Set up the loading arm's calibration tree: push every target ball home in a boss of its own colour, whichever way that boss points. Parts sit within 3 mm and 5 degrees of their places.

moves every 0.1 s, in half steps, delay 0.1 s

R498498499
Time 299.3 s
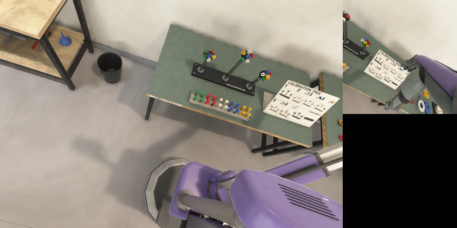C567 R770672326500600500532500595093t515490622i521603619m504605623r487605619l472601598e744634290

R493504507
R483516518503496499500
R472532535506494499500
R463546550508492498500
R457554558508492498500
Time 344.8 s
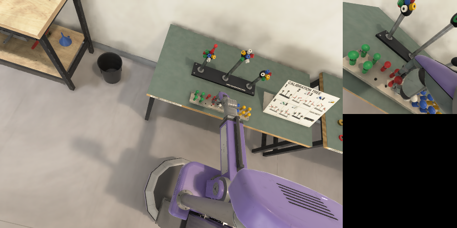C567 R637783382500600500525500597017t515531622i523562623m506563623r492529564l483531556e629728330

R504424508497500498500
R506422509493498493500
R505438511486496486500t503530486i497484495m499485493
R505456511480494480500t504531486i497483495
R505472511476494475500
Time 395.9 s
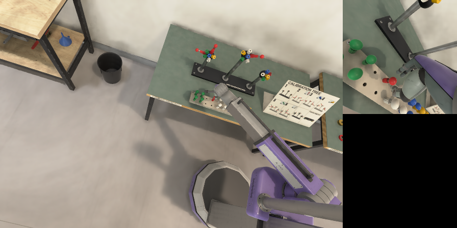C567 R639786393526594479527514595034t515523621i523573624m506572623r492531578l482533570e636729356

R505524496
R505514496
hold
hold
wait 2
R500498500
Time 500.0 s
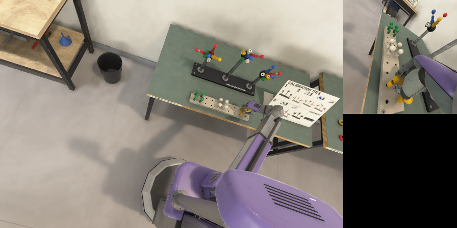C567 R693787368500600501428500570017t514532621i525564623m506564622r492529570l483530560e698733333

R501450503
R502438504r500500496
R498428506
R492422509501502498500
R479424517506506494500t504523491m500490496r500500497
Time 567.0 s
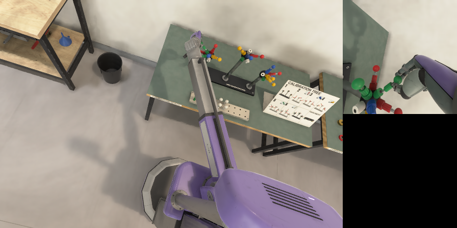C567 R596739462578558524466507594016t514532622i523564623m507563623r492529564l483531556e574705400

R502496497499500497500
hold
hold
hold
R501498498501500503500
R501498498501500506500
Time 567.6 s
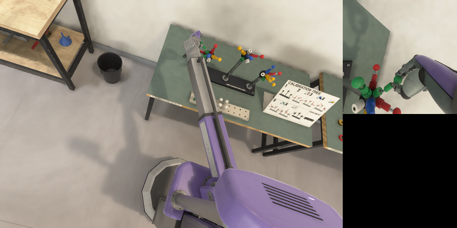C567 R596739462580556523467509594016t514532622i523564623m507563623r492529564l483531556e573705401

R501496498503500507500
R502496497503500507500
R502498497503500507500
R502498497503500507500
R502498497
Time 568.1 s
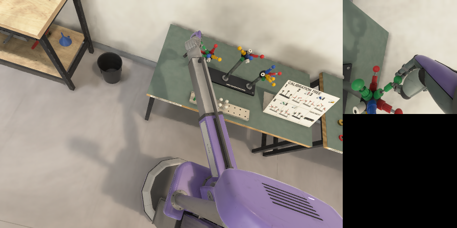C567 R596739462577560524466506594016t514532622i523564623m507563623r492529564l483531556e574705400

R505500496502498504500
hold
hold
Rt504529486
hold
hold
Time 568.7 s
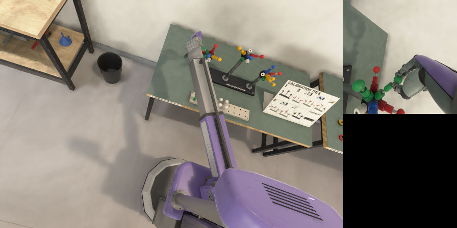C567 R597740462575562525465503594016t514532622i523563623m507563623r492529564l483531556e576705399

R505498496
R508500496
R508502496
R507502497
R505502496
R505500496
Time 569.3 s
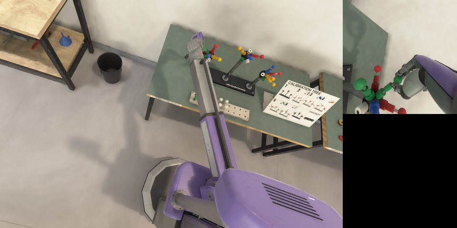C567 R598740462575562525465504594016t514532622i523564623m507563623r492529564l483531556e577706399

hold
R502498497
hold
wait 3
R502496497500502500500
hold
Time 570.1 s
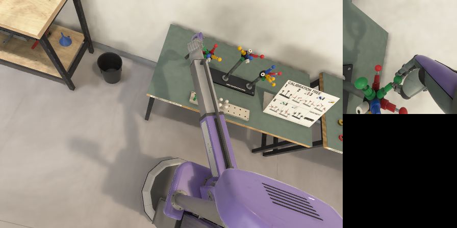C567 R599741462575561525465504594016t514532622i523564623m507563623r492529564l483531556e578706399

Rt505529487
hold
hold
R503500495
R506502494
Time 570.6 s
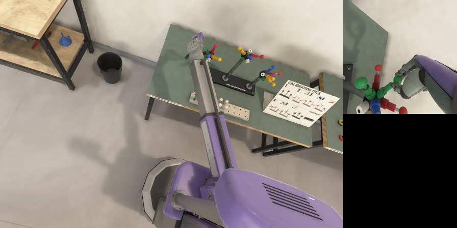C567 R599741462575561525466504594016t515532622i523563623m507562623r492529564l483531556e577706399

R511504495
R511504495
R508502496
R508502496
R508502496
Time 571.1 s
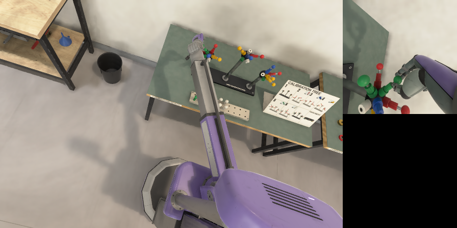C567 R600742461575561525466503594016t515532622i523563623m507562623r492529564l483531556e579707398

R509502497
hold
R508502496
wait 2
R505500496
R504498498
R501496498
R501496498
R501496498
hold
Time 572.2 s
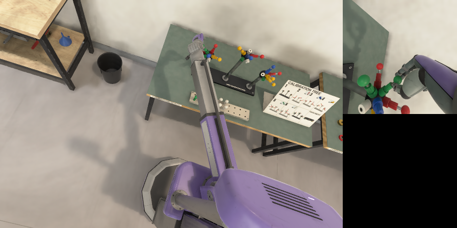C567 R600742461575561525466504594016t515532622i523563623m507562623r492529564l483531556e579707398

hold
Rt502516494i499490497m499493497r500500499
Rt500501500i500501500m500501500r500499500l500499500
Rt500499500r499500500l499500500
Rr500501500l500501500
Rt500500499i499500500m500501500r500501500l500501500
Rt500500499i500501500l501500500
Rt500496500i500505500m500505500l500500501
Rt500492500i500509500m500508500r500500503l500500504
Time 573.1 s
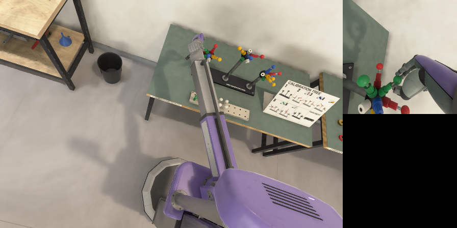C567 R600742461575561525466504594022t515529622i523566623m507565623r492529565l483531556e579707398

Rt500493500i500506500r500499507l500500509
Rt500497500i500502500m500503500r499501510l500500510
Rl500500506
Rt500501500r499502505
R495494497t500501500i500499500l500501502
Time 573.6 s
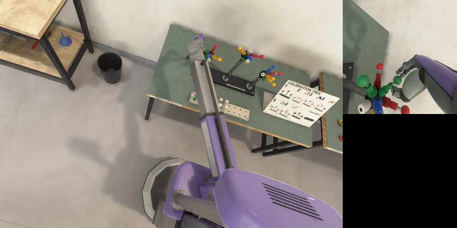C567 R600742461575561525466504594034t515522622i523572623m507571623r492530575l482531566e579707398

R489486495r500501503l500501502
R480478494l500501505
R473474494
R470474495
R477476495
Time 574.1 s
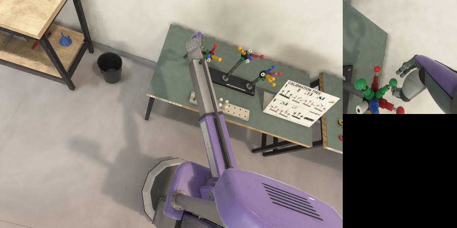C567 R595738460575561525466504594033t515523622i523571623m507571623r492531579l482532570e575704398

R486484496
R493492496
hold
R501496498
R501496498
R501496496
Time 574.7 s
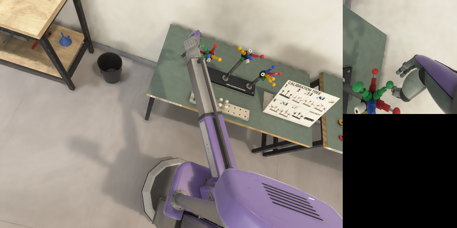C567 R592736460575561525466504594033t515523622i523571623m507571623r492531579l482532570e572702398

R499498487496500502500
R495500475491500506500
R493504460488502511500
R491510444485504516500
R495522427483510522500
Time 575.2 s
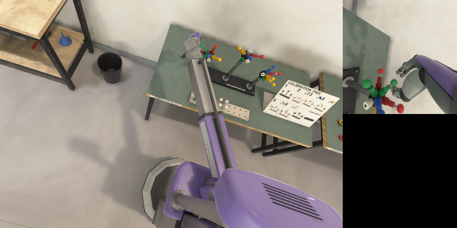C567 R591737454572567520466508594033t515523622i523571623m507571623r492531579l482532570e572700395

R501532415485514526500
R510538408487518527500
R517542408488520528500
R522546412490522529500
R527550412493524529500
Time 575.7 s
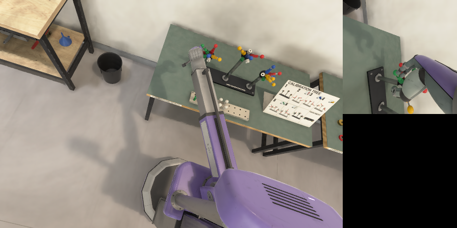C567 R592747432556583503477512597033t515523622i523571623m507571623r492531579l482532570e577701381

R530552414496526528500
R529552416496526528500
R530552414496526528500
R527552415497524527500
R527556419496522524500
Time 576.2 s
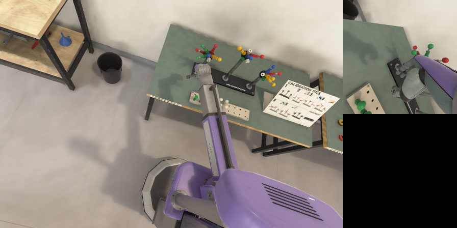C567 R598762410532594490496512599033t515523622i523571623m507571623r492531579l482532570e589709364

R525558426496520521500
R522560438498516518500
R517562449498512513500
R511562464497508508500
R505560477
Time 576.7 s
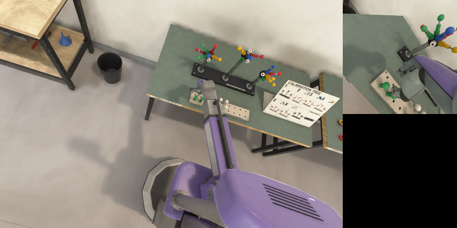C567 R602778393515598485508514599033t515523622i523571623m507571623r492531579l482532570e598720349

R503550488500500500500
R503540492
R503532495
R505526496
R503514495
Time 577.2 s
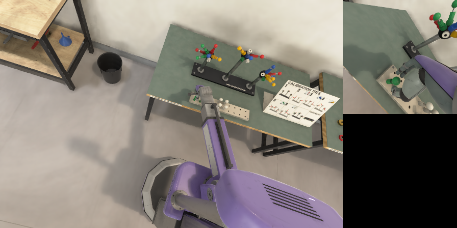C567 R603790391514598484509515599033t515523622i523571623m507571623r492531579l482532570e599731346

hold
R501498498
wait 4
R502498501
hold
hold
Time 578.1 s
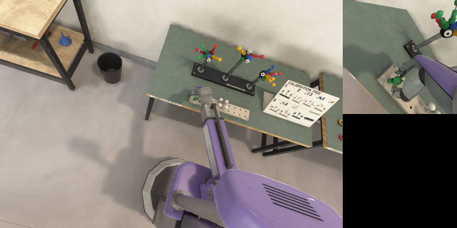C567 R603791391514598484509515599033t515523622i523571623m507571623r492531579l482532570e599732346

hold
Rt500503500i500495500m500496500
Rt500505500i500493500m500495500
Ri500493500m500495500
Rt500504500i500493499m500495500
Rt500504500i500493499m500495500
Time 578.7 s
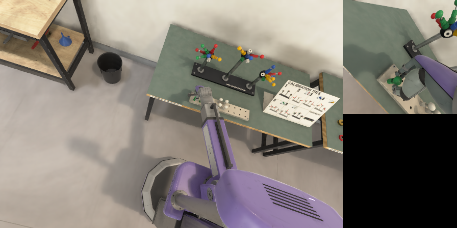C567 R603791391514598484509515599023t515527622i523565623m507566623r492531579l482532570e599732346

Rt500499500i500499500m500495500
Rm500495500
Rt501508498i499498500m500497499r500500498l500500499
Rt502522493i499491498m499493496r500499496l501499497
Rt502523492i499490498m499492496l501499496
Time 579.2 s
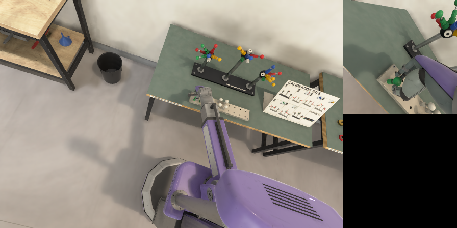C567 R603791391514598484509515599020t516527622i523562623m507562623r492531578l482532570e599732346

Rt502522492i499490497m499490495r500499496l502499496
Rt502522491i498489497m500489495r500499496l502499496
Rt502523491i498488497r500499496l501499496
Rr500499496l501499496
Rr500499496l501499496
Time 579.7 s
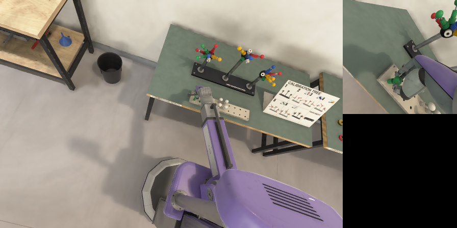C567 R603791391514598484509515599017t515530622i524562623m507562623r492530573l484530563e599732346

Rr500499496
Rm499488495r500499496l500500498
Rr500499496
Rt503524490r500499496l500501499
Rt503525490i497488497r500500496l500501499
Rt504526489m499487494
Ri498487496r500500497l500501499
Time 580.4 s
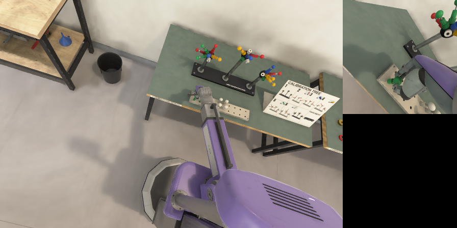C567 R603791391514598484509515599017t515530622i524561623m507562623r492528567l484530558e599732346

Rt504527489i498487496r500500497
Rt504527488i498486496m498486494
R503490499r500501498
R504480498t503527488
R502472497
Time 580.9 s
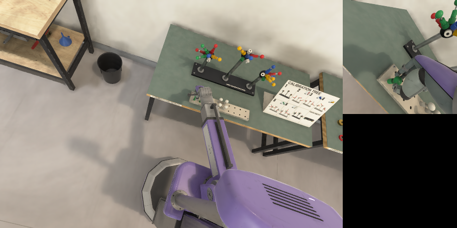C567 R603791391514598484509515599017t516530621i524562623m505562623r492528564l483531556e599732346

R501468498t503527488i497484495m500486493
R501462498
R503454499t503528488i497483495m501485493
R504440501t503529487
R505428503
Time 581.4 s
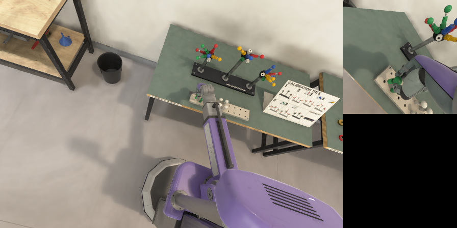C567 R603782391514598484509514599016t516530621i524562623m505562622r492529564l483531556e599725346

R507422504507502497500
R513424506513504494500
R519440508521506490500t503530486m498485493
R522458510528508487500
R522474510532510485500
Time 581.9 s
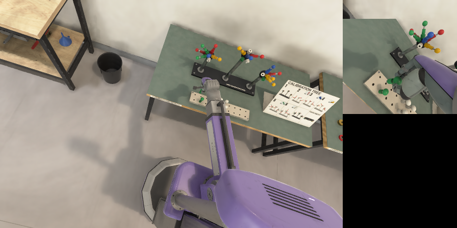C567 R606764393518598493512505599016t516530622i524561623m507562623r492529564l483531556e599712343

R525482509534510484500
R525484509534510484500
R525484509535510483500
R525484509535510483500
R525486509534508484500
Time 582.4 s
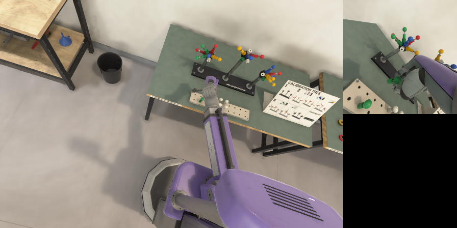C567 R613759397531593518519475595016t515530622i524561623m506562623r492529564l483531556e597716335

R527484510534508484500
R526484512534510484500
R524486511533510483500
R526486512534510482500
R526488512534510484500
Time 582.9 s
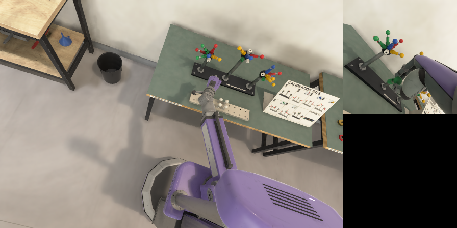C567 R619754401546579541521445581016t515530622i524561623m506562623r492529564l483531556e596725331

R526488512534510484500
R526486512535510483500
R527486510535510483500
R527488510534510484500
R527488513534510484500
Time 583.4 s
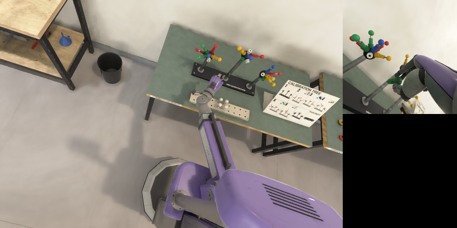C567 R626750405560556557517421559016t515530622i524561623m506562623r492529564l483531556e596736333

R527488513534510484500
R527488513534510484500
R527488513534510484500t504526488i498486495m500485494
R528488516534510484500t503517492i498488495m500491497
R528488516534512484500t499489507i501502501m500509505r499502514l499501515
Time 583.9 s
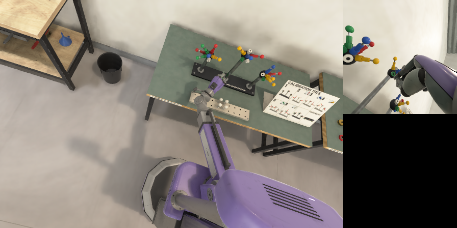C567 R632746409571528565508406532000t516547616i522553621m506551618r492529564l483531556e599749341

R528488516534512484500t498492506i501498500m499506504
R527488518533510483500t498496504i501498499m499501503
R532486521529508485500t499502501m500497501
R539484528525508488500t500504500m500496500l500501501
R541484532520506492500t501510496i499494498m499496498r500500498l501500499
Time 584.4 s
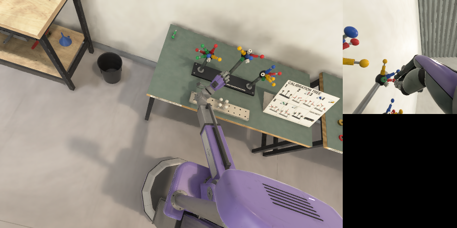C567 R640742414578499562496400503000t515541622i524553621m506554623r491531578l482532570e604760356

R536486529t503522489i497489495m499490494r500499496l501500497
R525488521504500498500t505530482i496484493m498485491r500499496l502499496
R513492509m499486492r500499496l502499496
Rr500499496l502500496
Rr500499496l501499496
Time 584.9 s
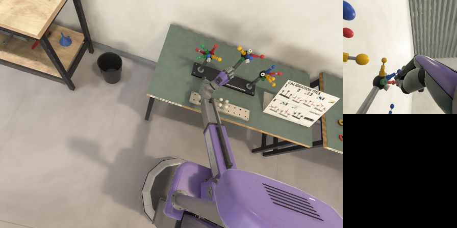C567 R647739420580490560492401494000t514545621i521551620m507551621r492530575l483531566e611762366

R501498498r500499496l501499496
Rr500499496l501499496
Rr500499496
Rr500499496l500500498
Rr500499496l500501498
